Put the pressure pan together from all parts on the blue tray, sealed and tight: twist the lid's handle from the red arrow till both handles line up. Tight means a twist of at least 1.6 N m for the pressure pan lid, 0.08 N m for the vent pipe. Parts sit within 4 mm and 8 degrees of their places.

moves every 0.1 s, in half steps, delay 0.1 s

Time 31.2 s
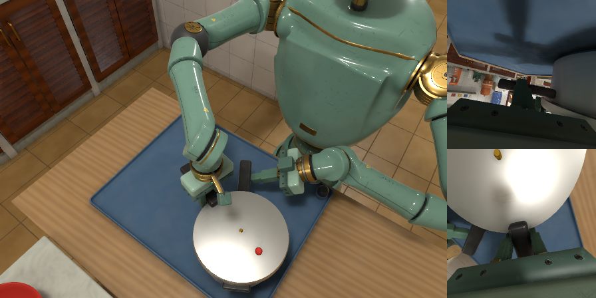C554 R493679340500600499422499437032e481618412 L521687359413549509490501401000e632665321

hold
hold
R500498503
R497496505
R485490516
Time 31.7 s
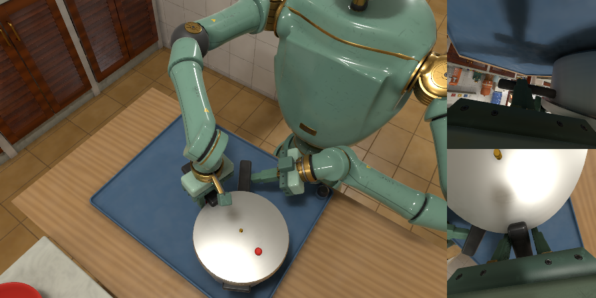C554 R493679340500600499422499437040e481618412 L521687359413549509490501401000e632665321

R470486535
R459484550501500501500
R456482558
R466486558503504500500
R483490550503510500500
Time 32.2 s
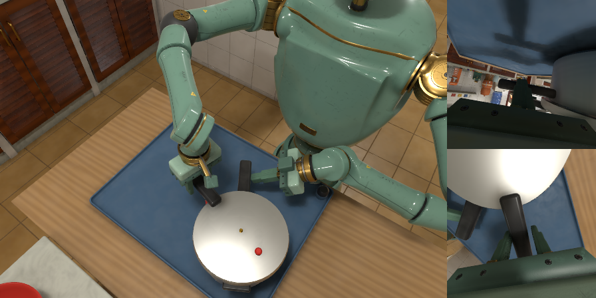C554 R483676351499600499422499437040e471614424 L521687359413549509490501401000e632665321

R506496543500518500500
R529500536500524500500
R542502532501530499500
R548502527501532499500
R551500524501532499500
